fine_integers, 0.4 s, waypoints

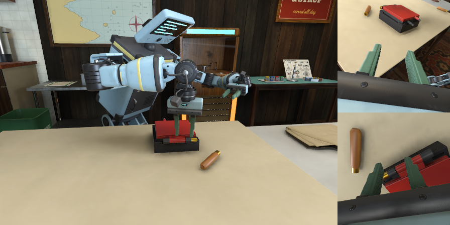R 596 -366 99, 0 0 -100, -91 -41 0, 39. L 579 124 131, -10 -96 -25, -99 11 0, 45. Base. Camera 901 -883 373, -55 77 -32, 81 59 0
59568,-36553,9911,-26405,16984,66,3898,57940,12428,13102,13014,-14550,10095,4464,0,0,0

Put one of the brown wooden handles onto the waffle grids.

63870,-34592,8443,-24289,19961,-46,3886,57961,12423,13085,13028,-14546,10095,4464,8,8,-3
